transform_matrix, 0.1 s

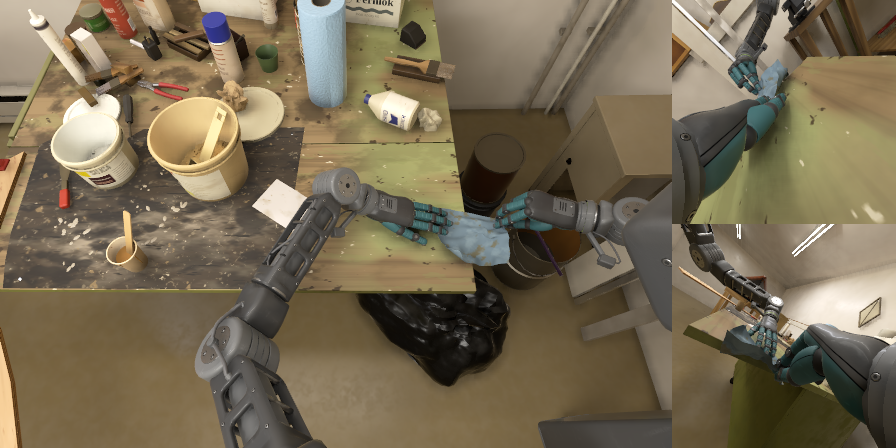R 491 -162 820, 27 57 -77, 33 70 63, 0, tips 18 45 125, 26 52 126, 6 49 126, -10 44 56. L 529 45 764, 6 -22 -97, 26 94 -20, 32, tips 55 -104 75, 27 -146 94, 4 -155 99, -18 -144 99. Base. Camera 145 215 1587, 46 -3 -89, -13 -99 -4
right matrix: -0.905 0.331 0.268 0.491 0.426 0.700 0.573 -0.162 0.002 0.632 -0.775 0.820; gripper: 0.000; thumb: 0.018 0.045 0.125; index: 0.026 0.052 0.126; middle: 0.006 0.049 0.126; ring: -0.010 0.044 0.056
left matrix: -0.962 0.265 0.065 0.529 0.245 0.944 -0.223 0.045 -0.120 -0.199 -0.973 0.764; gripper: 0.032; thumb: 0.055 -0.104 0.075; index: 0.027 -0.146 0.094; middle: 0.004 -0.155 0.099; ring: -0.018 -0.144 0.099
base: 0.000 0.000 0.000

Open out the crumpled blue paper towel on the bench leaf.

right matrix: -0.903 0.334 0.269 0.489 0.429 0.708 0.561 -0.176 -0.003 0.622 -0.783 0.819; thumb: 0.021 0.082 0.102; index: 0.017 0.029 0.115; middle: 0.004 0.029 0.113
left matrix: -0.965 0.251 0.073 0.527 0.244 0.965 -0.093 0.060 -0.093 -0.072 -0.993 0.737; gripper: 0.018; index: 0.026 -0.119 0.115; middle: 0.004 -0.126 0.123; ring: -0.015 -0.137 0.106
